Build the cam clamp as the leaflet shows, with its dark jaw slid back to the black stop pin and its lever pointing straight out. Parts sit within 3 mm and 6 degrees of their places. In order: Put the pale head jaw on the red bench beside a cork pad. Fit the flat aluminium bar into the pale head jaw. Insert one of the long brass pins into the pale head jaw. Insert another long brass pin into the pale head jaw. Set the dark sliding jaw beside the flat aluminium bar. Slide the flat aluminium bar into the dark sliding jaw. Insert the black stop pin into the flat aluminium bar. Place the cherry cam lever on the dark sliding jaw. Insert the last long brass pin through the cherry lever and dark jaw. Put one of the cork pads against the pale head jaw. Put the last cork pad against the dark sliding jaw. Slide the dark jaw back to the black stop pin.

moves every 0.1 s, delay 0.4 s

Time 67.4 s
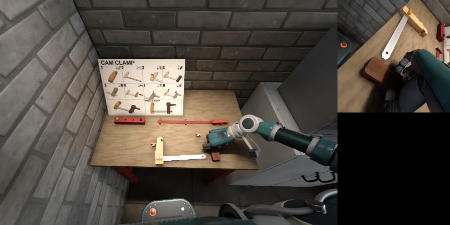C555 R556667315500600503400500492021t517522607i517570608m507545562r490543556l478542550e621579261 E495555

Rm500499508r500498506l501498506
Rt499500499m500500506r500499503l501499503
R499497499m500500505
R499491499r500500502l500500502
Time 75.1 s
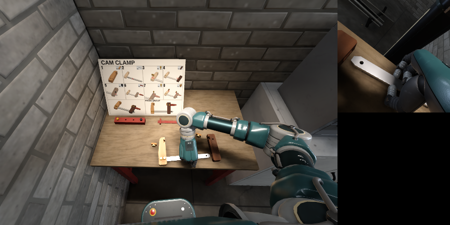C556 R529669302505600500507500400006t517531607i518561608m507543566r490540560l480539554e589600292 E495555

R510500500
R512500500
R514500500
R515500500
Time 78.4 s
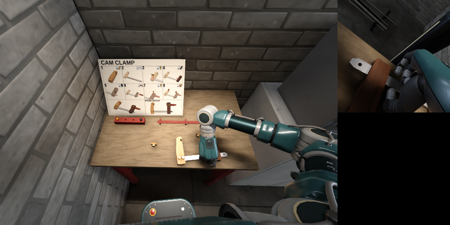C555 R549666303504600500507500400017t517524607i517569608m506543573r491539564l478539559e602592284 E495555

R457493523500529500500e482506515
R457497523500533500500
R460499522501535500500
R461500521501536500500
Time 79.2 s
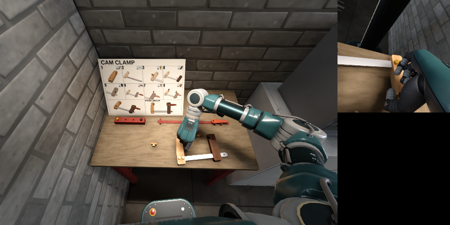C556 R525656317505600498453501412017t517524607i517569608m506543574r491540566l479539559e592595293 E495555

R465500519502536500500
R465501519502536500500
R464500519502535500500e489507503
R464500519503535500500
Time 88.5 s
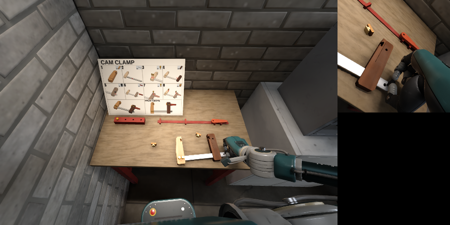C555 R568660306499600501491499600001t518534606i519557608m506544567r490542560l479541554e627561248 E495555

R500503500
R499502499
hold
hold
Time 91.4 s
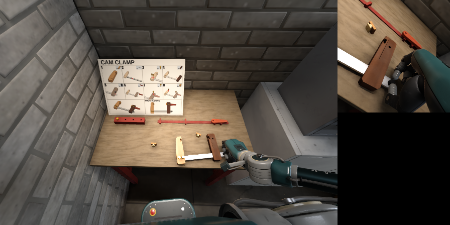C555 R568664307497600505492495600003t518533606i519558608m506544567r490542560l479541554e627565247 E495555

Rl501499503
R498497500m500500502r500500502
R498491500
R499486502t499500500l500501501
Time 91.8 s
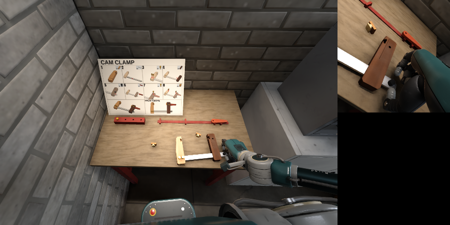C555 R568664307497600505492495600017t517524607i517569608m506543572r490541562l478539556e627566247 E495555

R500484506r500499501
R501486514
R502489525500501499500r500499501
R503493536499502499500
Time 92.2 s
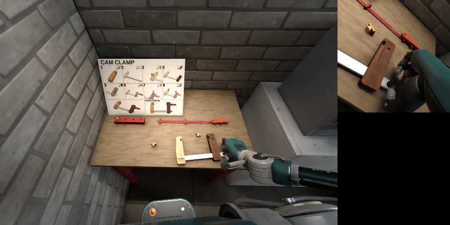C555 R567662307497600505492495600018t518524607i517570607m506543574r490541564l479539559e627564247 E495555

R504497544498503499500
R504499548498503499500
R503500549499503499500
R503500546499503499500
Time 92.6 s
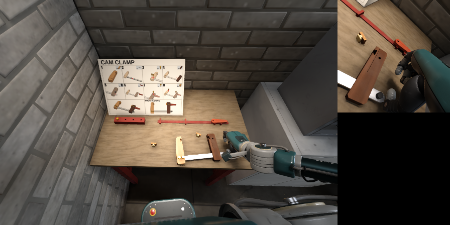C555 R568657314498600505493495600018t517524607i517570607m506543574r490540566l479539559e627562248 E495555

R503499541499503499500
R503499535499502499500
R502501528499502499500e490515516
R501504521e492510513
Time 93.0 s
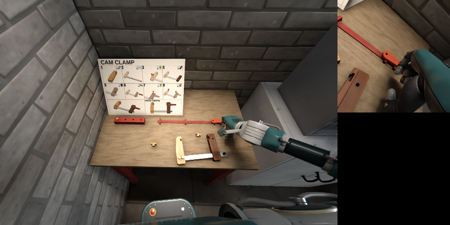C555 R570657334499600502497498600018t517524607i517570607m506543574r490540566l479539559e624575251 E495555

R501506513
R500507506
hold
hold
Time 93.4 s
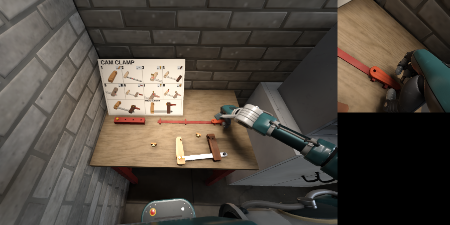C555 R572658348500600500500500600018t517524607i517570607m506543574r490540566l479539559e619585258 E495555

hold
hold
R499500499500501500500
R498502498
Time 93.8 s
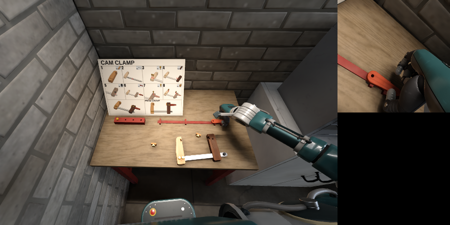C555 R572660351500600500500500600018t517524607i517570607m506543574r490540566l479539559e617588261 E495555

R498504498500501500500
R498506498
R498508498
R498510498
R498509499
R499507499
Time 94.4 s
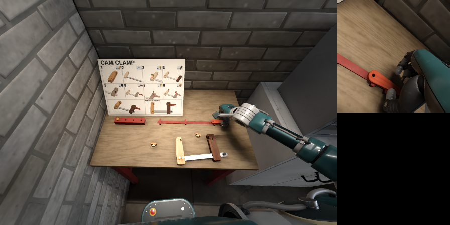C555 R572661351500600500501500600018t517524607i517570607m506543574r490540566l479539559e617589261 E495555

R499504499
hold
hold
hold
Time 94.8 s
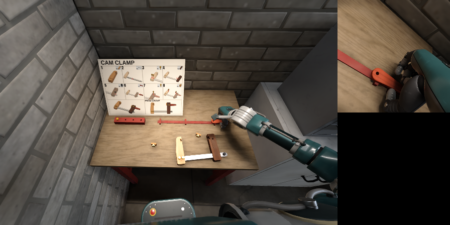C555 R572665351500600500502500600018t517524607i517570607m506543574r490540566l479539559e615591261 E495555

Rt501505500i501495501
hold
Ri501495500
Ri500495500
Rt500501500i500495500
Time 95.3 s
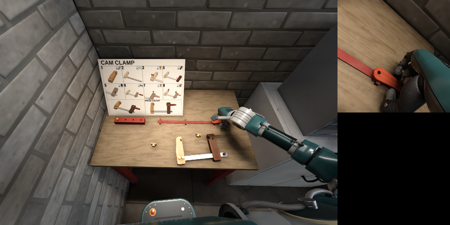C555 R572666351500600500502500600018t517524607i517570607m506543574r490540566l479539559e615592261 E495555

Rt500502500i500495500
Rt500503500i501494500
Rt500501499i500498499
Rt500503498i501496497m500500498r500500498l500500499
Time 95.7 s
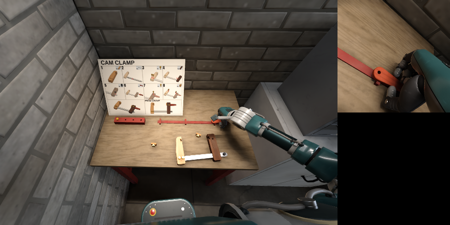C555 R572666351500600500502500600010t518529607i518563608m506543574r490540566l479539559e615592261 E495555

Rt500507496i501493495m500500497r500500497l500500497
Rt501507497m500500497l501500497
Rt501507497i502491496m500500497r500500497
Rm500500497r500500497l501501498
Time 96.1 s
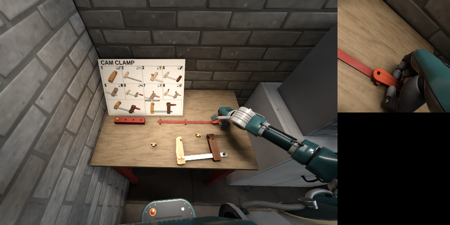C555 R572666351500600500502500600008t517529607i518561609m506543574r490540566l479539559e615592261 E495555

Rm500500497l500500498
Rt500507497m500500497r500500497l500500498
Rl501498499
hold
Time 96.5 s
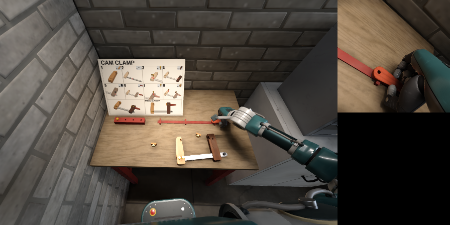C555 R572666351500600500502500600006t518531606i518561608m506544570r490540562l479539556e615592261 E495555

hold
hold
Rr500501500
hold
hold
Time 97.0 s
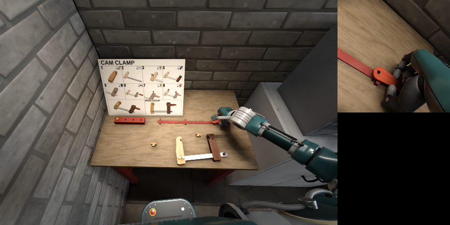C555 R572666351500600500502500600006t518531607i519561608m506544567r490541559l479538554e615592261 E495555

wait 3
R499495499
R499490498
R500485497
R500484494
R502484486500499500500
R502485477500498500500
R504489468500495500500
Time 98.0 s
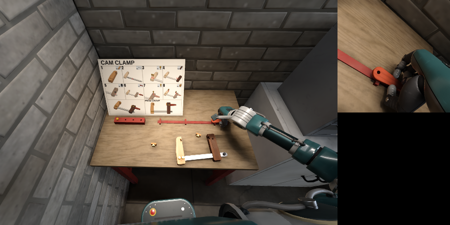C555 R572664351500600500502500600006t518531607i519561608m506544567r490541559l479538554e616591260 E495555

R504496463500493500500
R505502463500493500500
R504507467499495500500
R503513475
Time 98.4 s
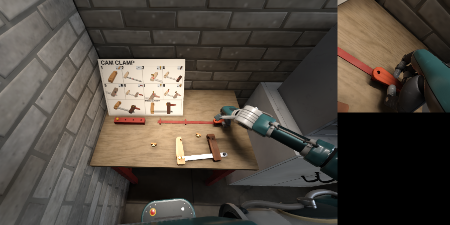C556 R572658345500600500500500600006t518531607i519561608m506544567r490541559l479538554e620584257 E495555

R501516483
R500516490
R500513495
R500510498
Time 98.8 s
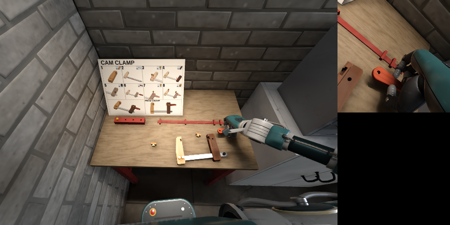C555 R575658331501600500491500600006t518531607i519561608m506544567r490541559l479538554e625572251 E495555

R499506499
R499503499
hold
hold
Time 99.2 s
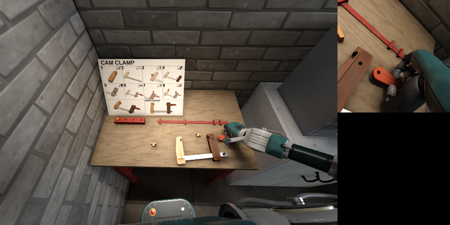C555 R575665327500600499491501600006t518531607i519561608m506544567r490541559l479538554e625573250 E495555

hold
R495500499499500499500
R492501499498500498500
R493500499498500498500
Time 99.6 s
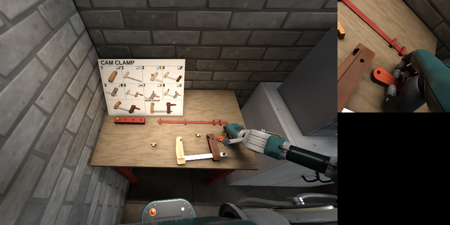C555 R575667327500600499491501600006t518531607i519561608m506544567r490541559l479538554e624575250 E495555

R498499499499500499500
R499499499
hold
hold
hold
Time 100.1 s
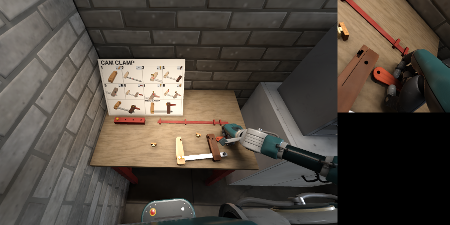C555 R573667326502600497491503600006t518531607i519561608m506544567r490541559l479538554e624577250 E495555

hold
R499500499499500501500
R498500499
R497499499
R495499498
R494499498
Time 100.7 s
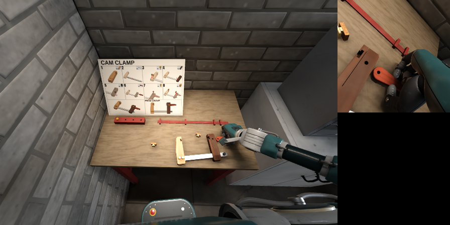C555 R573667326502600497491504600006t518531607i519561608m506544567r490541559l479538554e624577250 E495555

R493500498
R494500499
R496499499
hold
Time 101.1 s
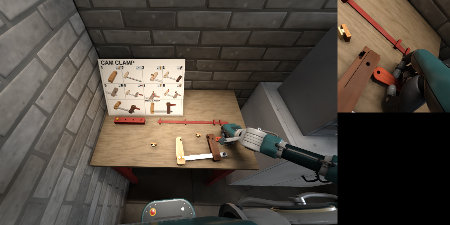C555 R572667326501600496491504599006t518531607i519561608m506544567r490541559l479538554e623577250 E495555

hold
hold
hold
R497500499500500499500
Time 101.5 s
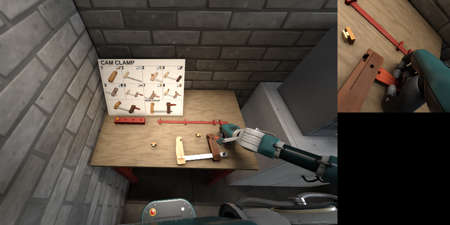C555 R570667326501600496491504599006t518531607i519561608m506544567r490541559l479538554e623579251 E495555

R495500499
R493499499
R492499499
R492500499
R492500498
R493499498
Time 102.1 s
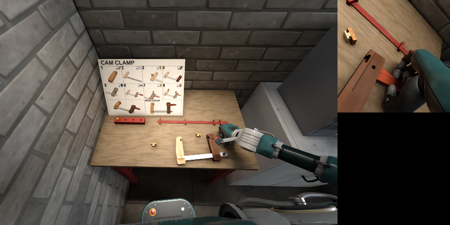C555 R570667326502600496491504599006t518531607i519561608m506544567r490541559l479538554e623580251 E495555

R494499499
hold
hold
hold
